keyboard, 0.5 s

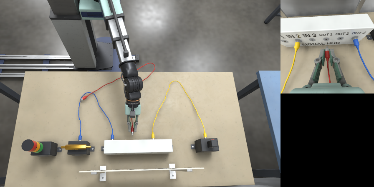R 25 1014 185, 1 64 -77, -100 0 -1, 14. Camera 1073, 6 94 34, 100 -6 0

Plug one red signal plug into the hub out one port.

> d1 r1 s5 i1 q1 x14
